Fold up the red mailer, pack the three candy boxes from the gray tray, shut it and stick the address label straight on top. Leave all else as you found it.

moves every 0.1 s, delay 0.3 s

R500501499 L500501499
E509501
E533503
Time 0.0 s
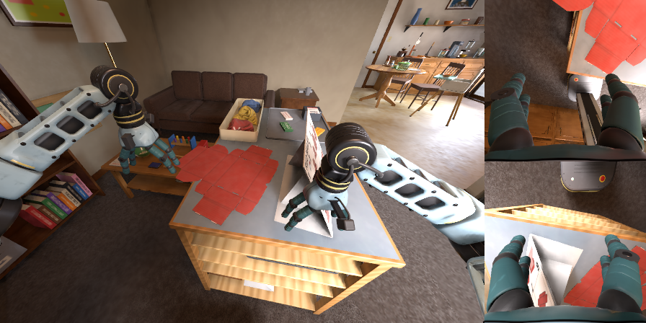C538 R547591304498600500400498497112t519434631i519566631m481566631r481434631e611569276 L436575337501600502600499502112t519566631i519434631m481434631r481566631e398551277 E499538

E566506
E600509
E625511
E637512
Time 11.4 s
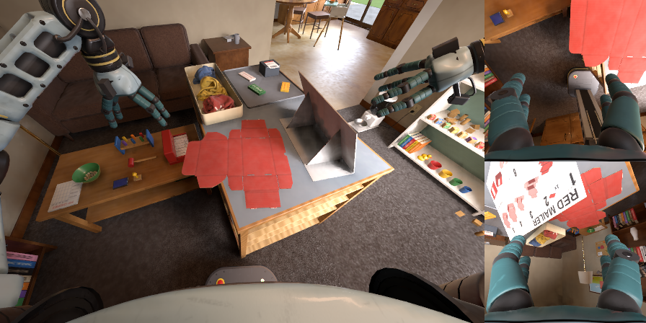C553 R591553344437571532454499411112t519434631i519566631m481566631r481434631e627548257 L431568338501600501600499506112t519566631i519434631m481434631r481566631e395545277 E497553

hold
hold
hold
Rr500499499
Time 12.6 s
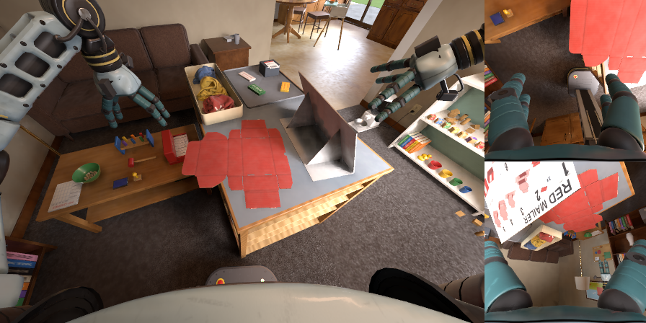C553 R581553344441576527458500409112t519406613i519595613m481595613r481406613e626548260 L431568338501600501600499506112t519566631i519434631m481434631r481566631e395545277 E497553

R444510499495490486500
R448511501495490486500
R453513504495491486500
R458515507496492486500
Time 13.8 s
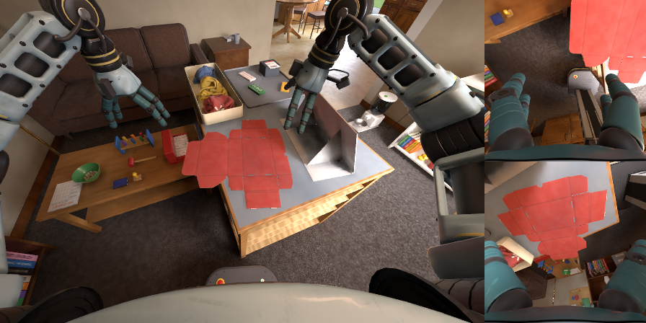C553 R536570348477597502487499401112t519406613i519595613m481595613r481406613e598546293 L432568338501600502600499506112t519566631i519434631m481434631r481566631e396545277 E497553

R476557514500493491500
R477561515500493490500
R481560515500493491500
R485552513500494492500
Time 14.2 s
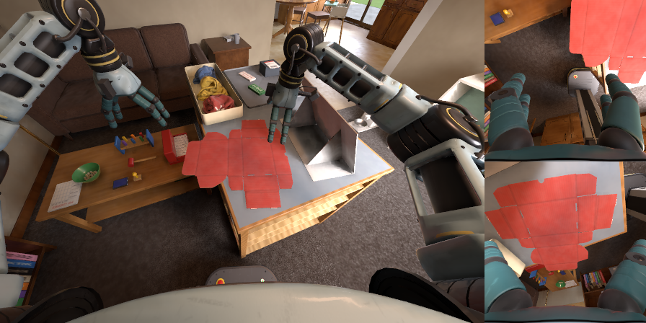C553 R527585352488599500495499400112t519406613i519595613m481595613r481406613e588550299 L432568338501600502600499506112t519566631i519434631m481434631r481566631e396545277 E497553

R491539510500496494500
R496522505501498497500
hold
hold
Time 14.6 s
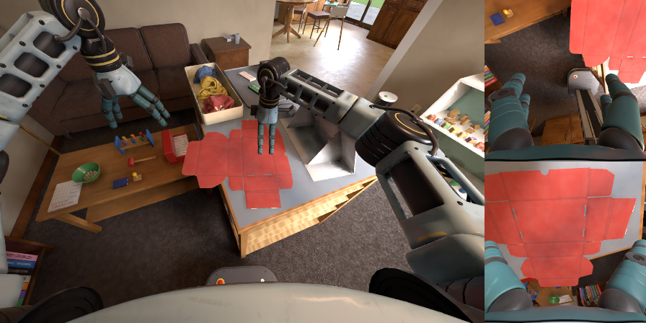C553 R521604357499600498503498400112t519406613i519595613m481595613r481406613e576555302 L432568338501600502600499506112t519566631i519434631m481434631r481566631e396545276 E497553

R502501499
hold
R501501499
hold
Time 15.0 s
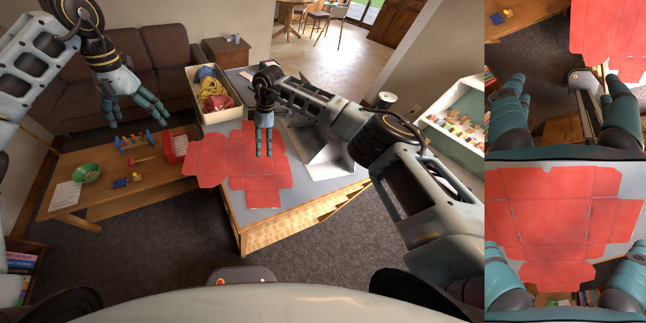C553 R520607358500600498504498400112t519406613i519595613m481595613r481406613e573557303 L432568338501600502600499506112t519566631i519434631m481434631r481566631e396545277 E497553

hold
R501501498
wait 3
R501509501
R501519503
R501532506
R500541508500499500500
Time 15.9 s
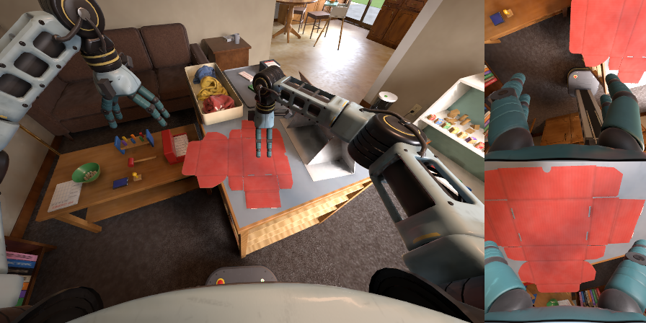C553 R520608358500600499504499400112t519406613i519595613m481595613r481406613e573557302 L432568338501600501600499506112t519566631i519434631m481434631r481566631e396545277 E497553

R500548509
R501551510
R501551511
R501550510
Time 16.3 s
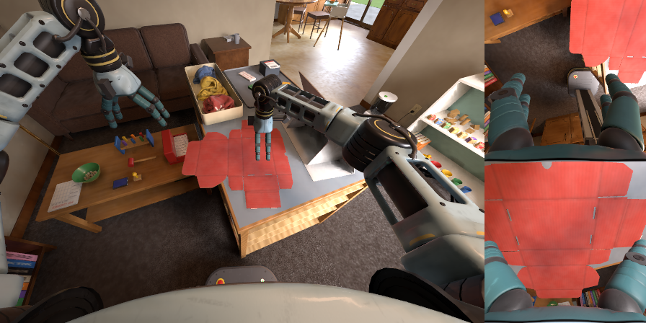C553 R520616360500600498504498400112t519406613i519595613m481595613r481406613e571560302 L432568338501600502600499506112t519566631i519434631m481434631r481566631e396545277 E497553

R500543508
R501535506
R501525503
R501518501
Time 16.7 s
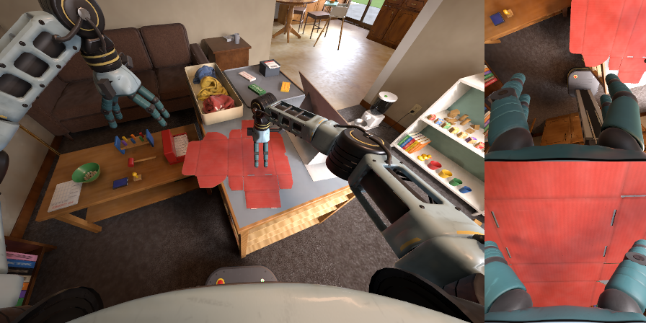C553 R520633364500600497505497400112t519406613i519595613m481595613r481406613e563566302 L432568338501600502600499506112t519566631i519434631m481434631r481566631e396545276 E497553

R501514499
R501511499
R501510499
R501508499
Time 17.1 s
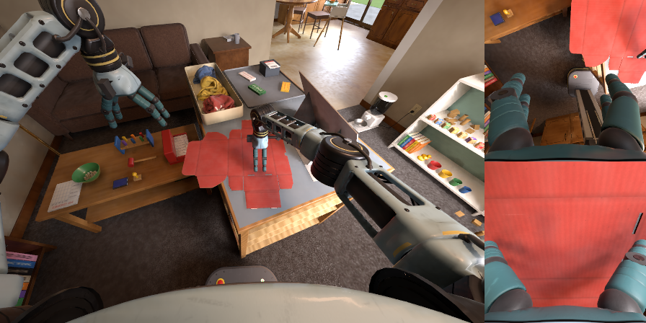C553 R520642366500600498505498400112t519406613i519595613m481595613r481406613e555569300 L432568338501600502600499506112t519566631i519434631m481434631r481566631e396545276 E497553

hold
R501503498
hold
Ri500499500m500499500
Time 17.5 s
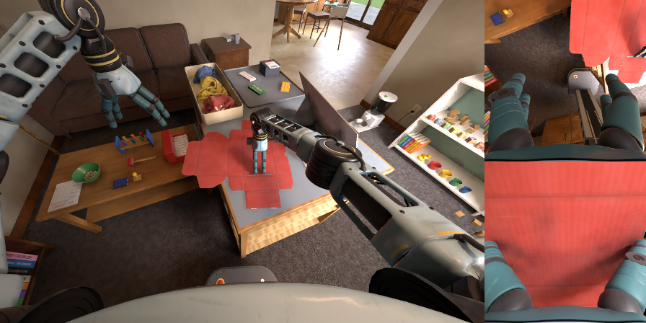C553 R520646366500600498505498400112t519406613i519595613m481595613r481405613e552571299 L432568338501600501600499506112t519566631i519434631m481434631r481566631e396545277 E497553

Rr500501500
hold
L501502496499499499500t500495500i500505500m500505500r500495500
R501503499t500501500 L502505492497497496500e496499496
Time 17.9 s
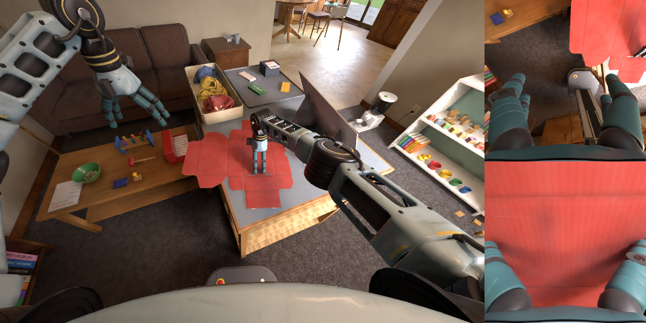C553 R520646366500600499505499400112t519405613i519595612m481595612r481405612e552571300 L432568338501600502600499506112t519566631i519434631m481434631r481566631e396545277 E497553

R501504498 L503510484495494492500t500495500i500505500m500505500r500495500
R499504495i500502498m500502498r500498498 L504516476493491488500t500495500i500505500m500505500r500495500
R498504491t500498498i500503497m500503497 L505520470491489485500t500495500i500505500m500505500r500495500
R496504486t500497497r500497497 L506522468489488484500t500495500i500504500m500504500r500495500
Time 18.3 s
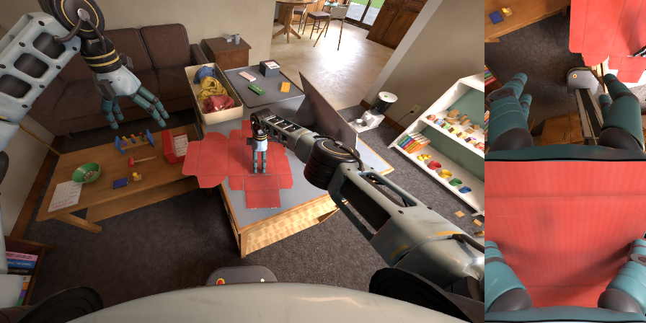C553 R520646366500600498505498400112t519406613i519592614m481592614r481407614e551571300 L432569337502600501600498507108t519562631i519437631m481437631r481563631e395546277 E497553

R495504483t500496497r500497497 L506522467489488483500t500496500i500504500m500504500r500496500
R495504481i500504497m500503497 L506522467489488483500t500496500i500504500m500504500r500496500
R494504482t500498498i500504496m500504496r500497497 L506522467489488483500t500496500i500504500m500504500r500496500
R494503482t500501500 L506523468488488483500t500496500i500504500m500504500r500496500
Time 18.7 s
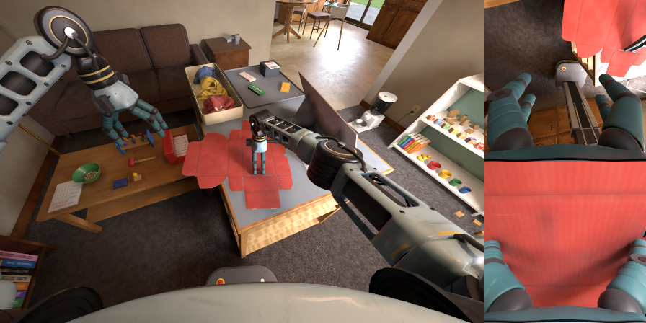C553 R519647365501600499505499400112t519408614i519593614m481593614r481407614e555571300 L433575328517598493597484519097t519556631i519443631m481443631r481557631e390550270 E497553

R494503482t500501501i500499500 L507524469488487483500t500496500i500504500m500504500r500496500
R495503482i500498502 L507525470488487483500t500496500i500504500m500504500r500496500
R495503482m500503497 L507525470489487483500t500496500i500504500m500504500r500496500
R495503482 L507525470489488482500t500495500i500504500m500504500r500496500
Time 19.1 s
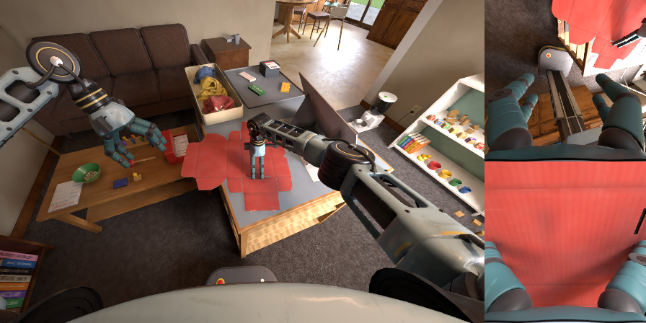C553 R517647359500600499504499400112t519405612i519597611m481594613r481405612e561573300 L436582318537592485589470534087t519551631i519447631m481447631r481552631e383554260 E497553

R494503482i500499501 L507525470489488482500t500495500i500504500m500504500r500496500
R494502482t500501501 L507526471489488483500t500495500i500504500m500504500r500496500
R494502482 L508526472489487483500t500495500i500504500m500504500r500495500
R495502482t500502501i500498501m500501499 L509527472489487483500t500495500i500504500m500504500
